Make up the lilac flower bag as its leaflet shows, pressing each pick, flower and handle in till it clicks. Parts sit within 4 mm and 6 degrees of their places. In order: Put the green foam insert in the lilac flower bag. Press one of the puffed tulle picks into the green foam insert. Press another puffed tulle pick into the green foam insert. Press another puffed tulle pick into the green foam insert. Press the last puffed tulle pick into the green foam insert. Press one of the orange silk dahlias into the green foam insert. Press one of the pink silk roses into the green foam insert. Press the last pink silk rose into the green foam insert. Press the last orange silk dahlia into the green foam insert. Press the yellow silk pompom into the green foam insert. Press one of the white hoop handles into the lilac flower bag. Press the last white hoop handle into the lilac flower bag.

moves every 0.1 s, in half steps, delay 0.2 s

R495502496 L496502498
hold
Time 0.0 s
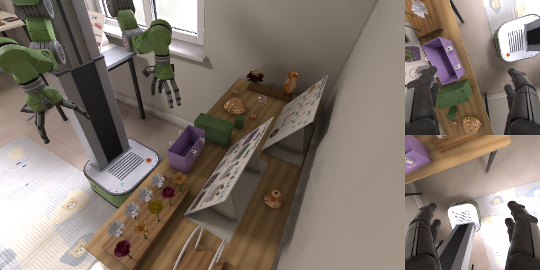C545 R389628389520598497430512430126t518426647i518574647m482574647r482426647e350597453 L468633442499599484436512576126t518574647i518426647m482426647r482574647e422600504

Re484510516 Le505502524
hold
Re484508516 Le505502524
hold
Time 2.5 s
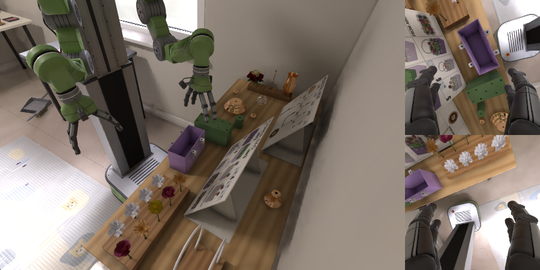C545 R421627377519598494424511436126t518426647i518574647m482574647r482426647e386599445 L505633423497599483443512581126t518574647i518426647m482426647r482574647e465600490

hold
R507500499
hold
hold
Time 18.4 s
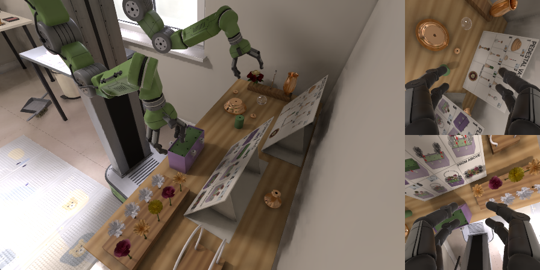C545 R483629371519598495424512437051t518466646i518534647m482534647r482466647e414598416 L568620491554584496584446491095t518556647i518445647m482445647r482555647e466598508

L562468565497490484500
L554472556498492486500
L540478542498494489500
L524486527499496493500
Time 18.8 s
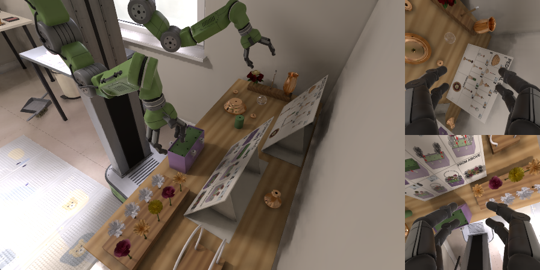C545 R483629371519598495424512437052t518466646i518534647m482534647r482466647e414598416 L582614504562578498578438497095t518556647i518445647m482445647r482555647e473597510

L509492513
hold
hold
hold
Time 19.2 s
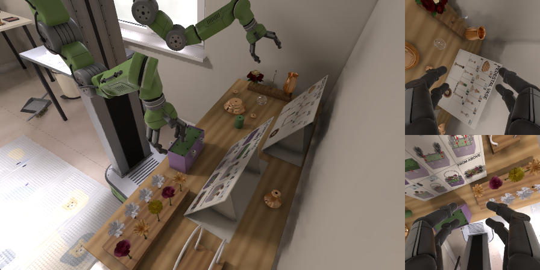C545 R483629371519598495424512437052t518466646i518534647m482534647r482466647e414598416 L589611511566575500575434500095t518556647i518445647m482445647r482555647e477596511

hold
hold
R497498500 L496498498
R496498498
L496496498
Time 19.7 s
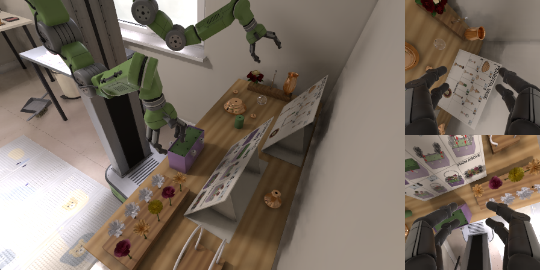C545 R483629371519598495424512437052t518466646i518534647m482534647r482466647e414598416 L588611511566575500575434500095t518556647i518445647m482445647r482555647e476596511

hold
hold
R498496501 L498496501 B500499501
B496494505
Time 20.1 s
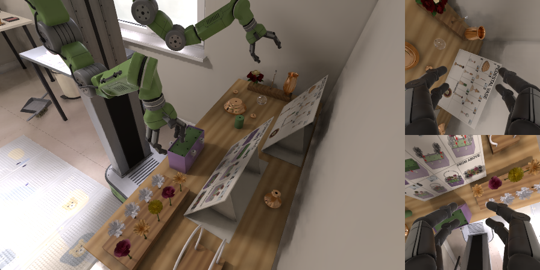C545 R483628371519598495424512437052t518466646i518534647m482534647r482466647e414598416 L588611510566575500575434500095t518556647i518445647m482445647r482555647e476596511

B489485513
B480475522
R485496497 L485490497500500497500 B473466529
B468457537
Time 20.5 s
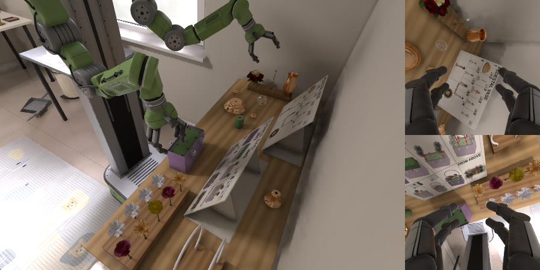C545 R483628372519598495425511435052t518466646i518534647m482534647r482466647e411598415 L586612513566575501575434501095t518556647i518445647m482445647r482555647e473596511

B465449545
B460445547
B458449538
B456457528
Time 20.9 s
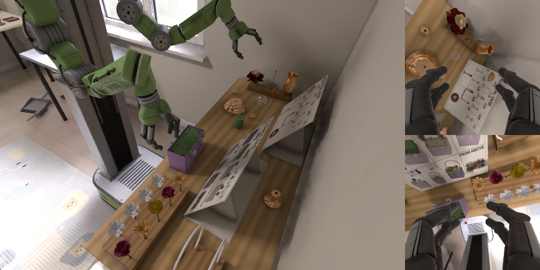C545 R477628377519598497432511427052t518466646i518534647m482534647r482466647e396599411 L564613528565576508575435510095t518556647i518445647m482445647r482555647e445597512

B458467520
B473471526
B485478524
B494488516
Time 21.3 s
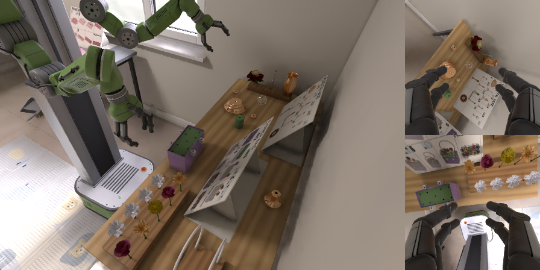C545 R455626376521598500440513421052t518466646i518534647m482534647r482466647e379599401 L525608537566573515571432518095t518556647i518445647m482445647r482555647e416597508

L510514511
hold
hold
hold
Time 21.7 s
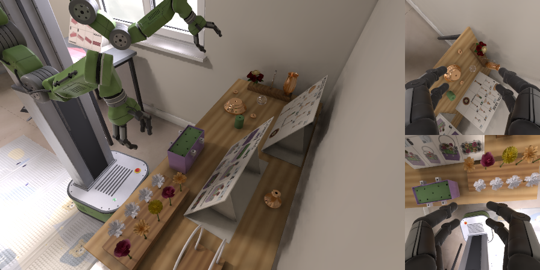C545 R456628377520598501444512418052t518466646i518534647m482534647r482466647e375599399 L519611540564575518572433521095t518556647i518445647m482445647r482555647e408597507

hold
hold
hold
hold
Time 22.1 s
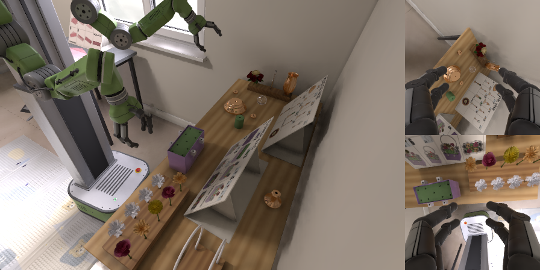C545 R456627377520598501444512418052t518466646i518534647m482534647r482466647e375599399 L518610540564574518571433521095t518556647i518445647m482445647r482555647e407597507

hold
hold
R494502496 L492496497
R490504489497500499500
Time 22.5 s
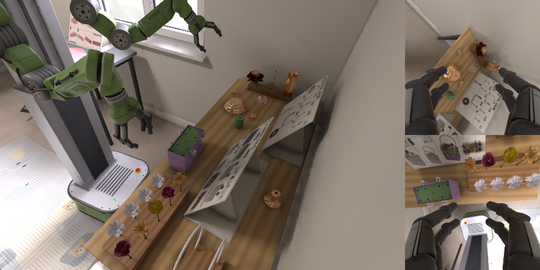C545 R456628377520598501444512418052t518466646i518534647m482534647r482466647e376599399 L519610540564575518572433521095t518556647i518445647m482445647r482555647e408597507

R491512480492502502500
R491520471486504502500 L498502492500500500500
R489524461478504504500
R483526450472504506500
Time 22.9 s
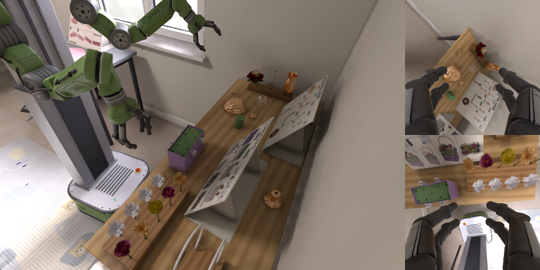C545 R455628376520598498444509418052t518466646i518534647m482534647r482466647e375599399 L518610541564574518571433521095t518556647i518445647m482445647r482555647e407597507

R481526440466504507500
R477524431457502507500
R475518423451500508500
R474508420446500508500e486500526
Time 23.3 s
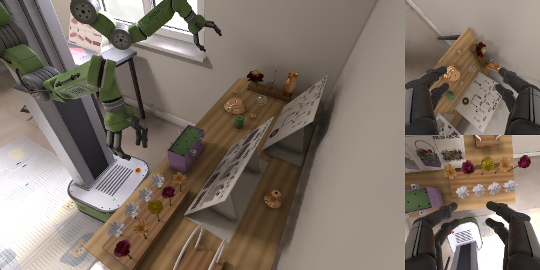C545 R452633365516596477441491420052t518466646i518534647m482534647r482466647e372601401 L519610541564574518571433521095t518556647i518445647m482445647r482555647e408597507

R475498419440496508500
R481486423435490508500
R488474433431482508500
R499462445429476509500
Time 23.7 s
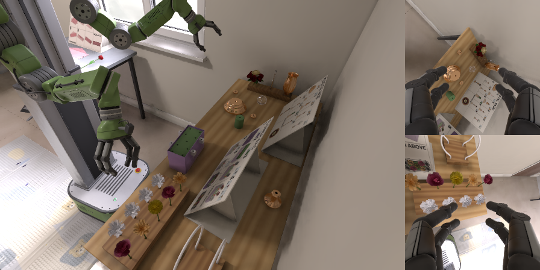C545 R446633347511581442443457430052t518465646i518534647m482534647r482466647e366603404 L518610541564574518571433521095t518556647i518445647m482445647r482555647e407596507

R512452464429468509500
R527444483427460510500e467502520
R543440507428454512500e468500517
R557438533429448513500e473500513
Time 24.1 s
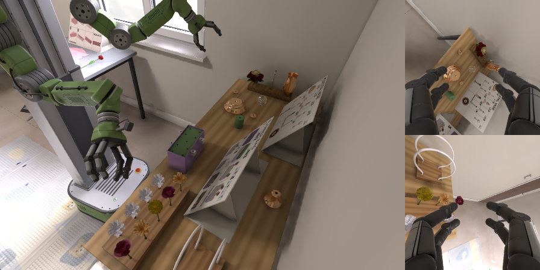C545 R447624335520543412457423453052t518465646i518534647m482534647r482466647e358606408 L518610541564574518571433521095t518556647i518445647m482445647r482555647e407596507

R568442556430442515500e476502509
R576450577432438521500e483498506 L497502495
R581464593434438524500e490498502
R579480598437438530500e500496500
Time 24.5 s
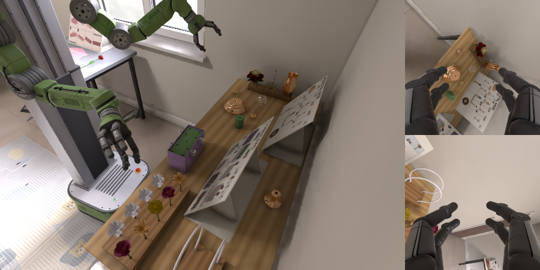C545 R460608343552500414478403487052t518465646i518534647m482534647r482466647e350606411 L518610541564574518571433521095t518556647i518445647m482445647r482555647e407597507

R571504599441442534500e504494498
R558530592446446541500e510492498
R542564575449452551500e510488498
R517608550450458559500
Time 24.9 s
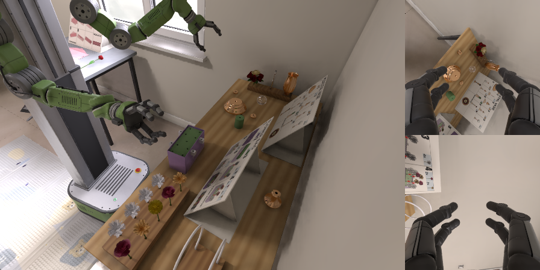C545 R478603365585485449498404526052t518465646i518534647m482534647r482466647e348606411 L518610541564574518571433521095t518556647i518445647m482445647r482555647e407596507

R514590529457462553500e520478495
R507580519466466549500e523476493
R477628502466474560500e512478497
R470596479466484555500e518482496
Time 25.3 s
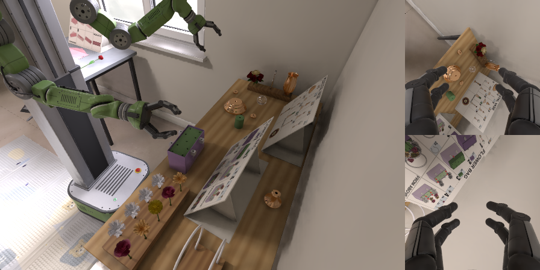C545 R487614382598506479518423562052t518465646i518534647m482534647r482466647e350606411 L518610541564574518571433521095t518556647i518445647m482445647r482555647e407597507

R462590465468490555500e516484497
R457576456468494550500
R454562453471498547500
R454552453473500541500
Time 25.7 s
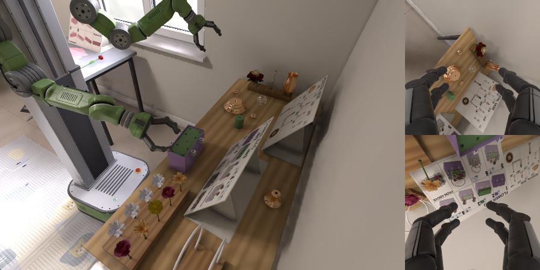C545 R481638381588544483538456582052t518465646i518534647m482534647r482466647e351603411 L518610541564574518571433521095t518556647i518445647m482445647r482555647e407596507

R456540454477502535500
R461528459481504531500
R468520464485504525500
R477514473490504516500
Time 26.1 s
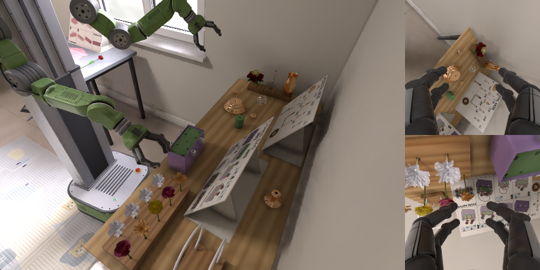C545 R470651371570565470548489587052t518465646i518534647m482534647r482466647e352602410 L518610541564574518571433521095t518556647i518445647m482445647r482555647e407596507

R487508482495502509500
R493506490498500505500
R497504495
hold
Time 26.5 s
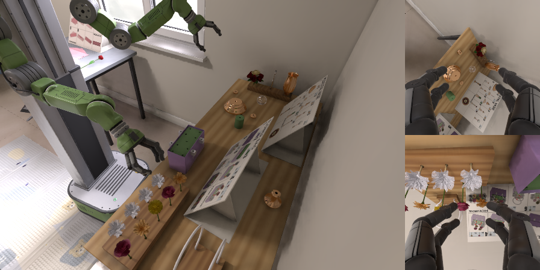C545 R465653366563569464551499586052t518465646i518534647m482534647r482466647e352602410 L518610541564574518571433521095t518556647i518445647m482445647r482555647e407596507

hold
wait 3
R496506495
hold
hold
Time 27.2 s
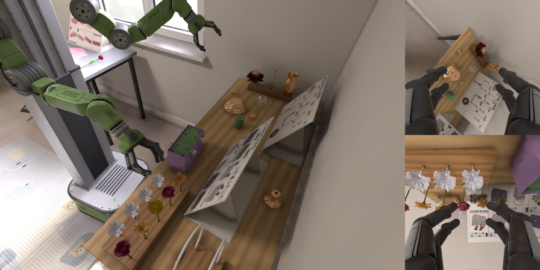C545 R465653366562569463551500586052t518465646i518534647m482534647r482466647e352602410 L518610541564574518571433521095t518556647i518445647m482445647r482555647e407596507

R501516493
R506532493
R508544494
R510548493
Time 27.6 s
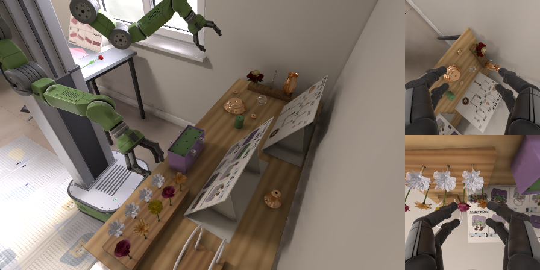C545 R466655366562569463551500586052t518465646i518534647m482534647r482466647e353602409 L518610541564574518571433521095t518556647i518445647m482445647r482555647e407596507

R507550492
R507548492
R506538495
R504528494
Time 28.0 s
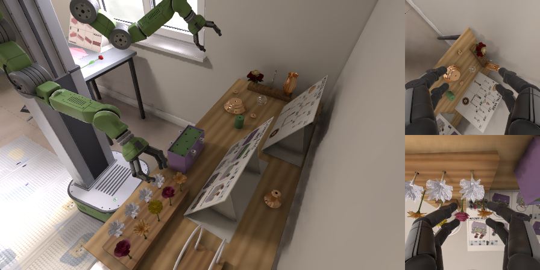C545 R468664365562569463551500586052t518465646i518534647m482534647r482466647e357603408 L518610541564574518571433521095t518556647i518445647m482445647r482555647e407596507

R500518496
hold
hold
Rt500503500i500497500m500497500r500503500
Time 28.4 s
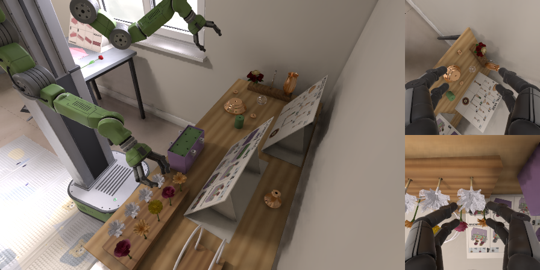C545 R469669365562569463551500586052t518465646i518534647m482534647r482466647e359604407 L518610541564574518571433521095t518556647i518445647m482445647r482555647e407596507

Rt500508500i500491500m500491500r500509500
R497504495t500512500i500488500m500488500r500512500
Rt500512500i500487500m500487500r500513500
Rt500499500i500500499m500488500r500512500
Rt500506497i500488496m500494497r500506497
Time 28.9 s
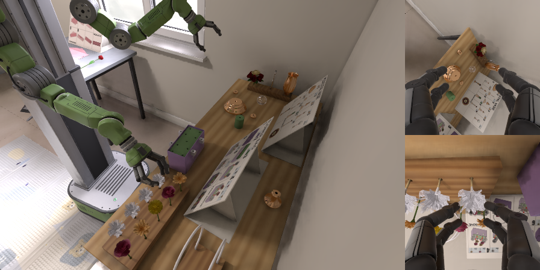C545 R469669365562569463551500586042t518471647i518529647m482527647r482473647e359604407 L518610541564574518571433521095t518556647i518445647m482445647r482555647e407596507

Rt500512495i500479492m500489494r500511494
Rt500518494i500474491m500485492r500515492
R498500496i500476492
R498484496t500519494i500476492m500491497r500509497
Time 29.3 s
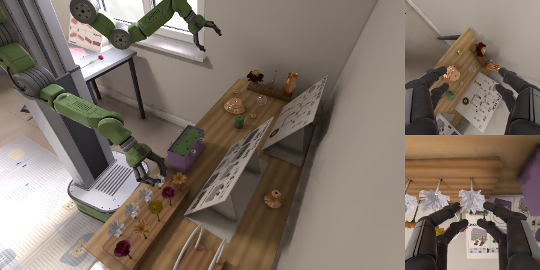C545 R469669365562569463551500586038t518472646i518527646m482515644r482485644e359604407 L518610541564574518571433521095t518556647i518445647m482445647r482555647e407596507

R498462496i500477493m500495499r500505499
R501434502503498501500t500517495
R508414512503494501500
R521420535501486502500
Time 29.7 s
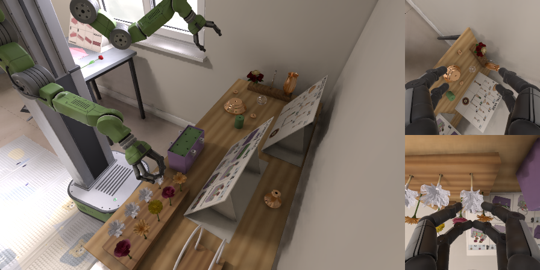C545 R469664365562569463551500586031t518476646i518523646m482506641r482494641e358603408 L518610541564574518571433521095t518556647i518445647m482445647r482555647e407596507

R535436556500480500500
R545450572500476500500
R547460577501474502500
R551468580503474501500t500517494i500479492m500491496r500509496
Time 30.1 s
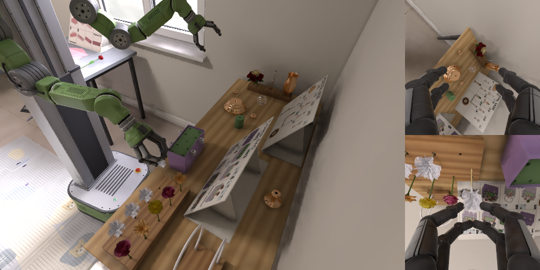C545 R474647373565569469543500590026t518478646i518520645m482506641r482494641e357600409 L518610541564574518571433521095t518556647i518445647m482445647r482555647e407596507

R552474582502472499500
R550480583502472499500
R551486585503472501500
R551490585501470502500
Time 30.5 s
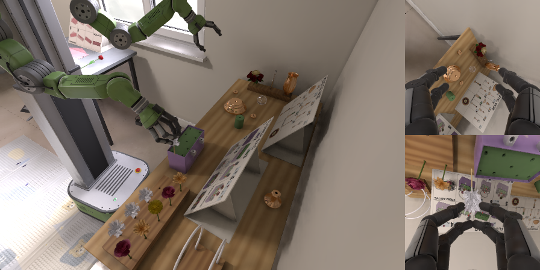C545 R486639392570569482525500597023t518480645i518519645m482506641r482494641e363599409 L518610541564574518571433521095t518556647i518445647m482445647r482555647e407596507

R552492584500470500500
R552494582502472499500
R546496575503474501500
R533506557503480501500
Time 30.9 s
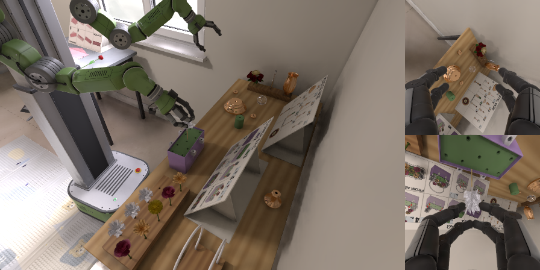C545 R498636412572570496504501600021t518481645i518518645m482506641r482494641e372597410 L518610541564574518571433521095t518556647i518445647m482445647r482555647e407596507

R522518538500486500500
R509528515
R501528502
R496520495
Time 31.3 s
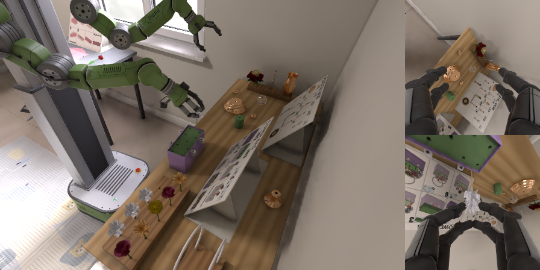C545 R506637426571570507490500599020t518481645i518518645m482506641r482494641e381594412 L518610541564574518571433521095t518556647i518445647m482445647r482555647e407596507

hold
hold
hold
hold
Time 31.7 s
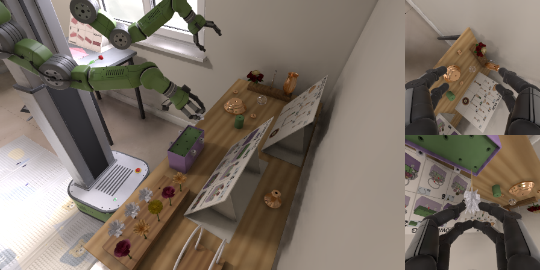C545 R507640427571570508489500599020t518482645i518518645m482506641r482494641e382595412 L518610541564574518571433521095t518556647i518445647m482445647r482555647e407596507

hold
R497504493
hold
R495504494
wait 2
R503508505
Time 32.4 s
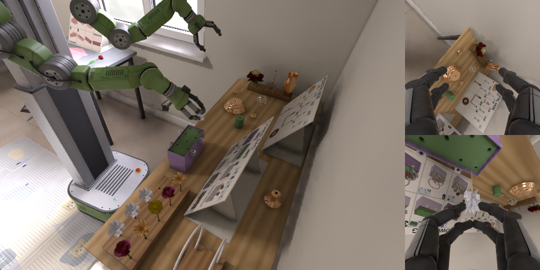C545 R507641427571570508489500599020t518482645i518518645m482506641r482494641e381595412 L518610541564574518571433521095t518556647i518445647m482445647r482555647e407596507

R509512514502498499500
R505516511501498497500
R500520504
R497524499
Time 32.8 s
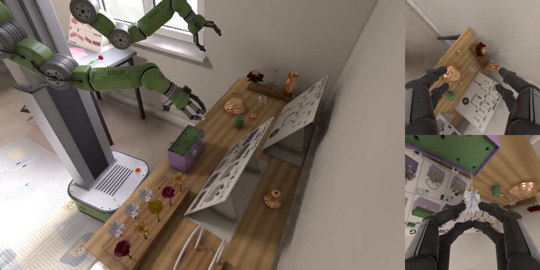C545 R508642428572569508488500599020t518482645i518518645m482506641r482494641e383595412 L518610541564574518571433521095t518556647i518445647m482445647r482555647e407596507

R498528496
R496538495
R496544495
R496538495
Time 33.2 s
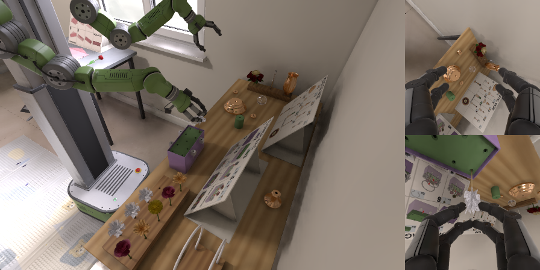C545 R509646430572569509488500599020t518482645i518518645m482506641r482494641e383595413 L518610541564574518571433521095t518556647i518445647m482445647r482555647e407596507

R495528494
R497522495
R497518495
R495512494
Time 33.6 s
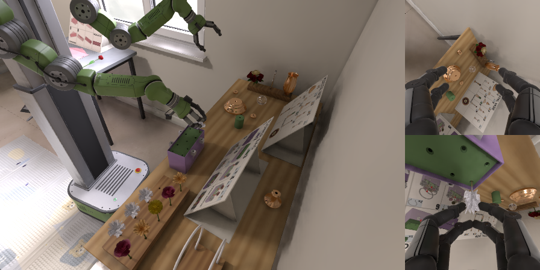C545 R508654430572569509488500599020t518482645i518518645m482506641r482494641e384596413 L518610541564574518571433521095t518556647i518445647m482445647r482555647e407596507

R493510494
hold
R495510494
Rt500511496i500486495m500494497r500506497
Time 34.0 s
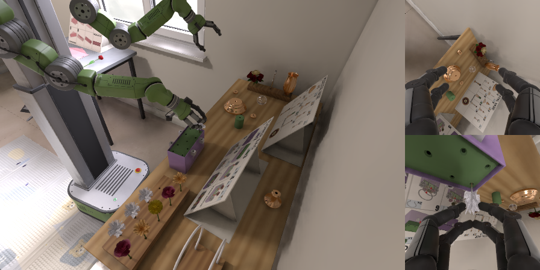C545 R509655430573568509488500599020t518482645i518518645m482506641r482494641e385596413 L518610541564574518571433521095t518556647i518445647m482445647r482555647e407596507

R495506494t500504499i500495499m500498499r500502499
R495504494t500499500i500501500m500501500r500499500
R495504494t500499500i500501500m500501500r500499500
Rt500498500i500501500m500502500r500498500
Rt500498500i500501500m500502500r500498500
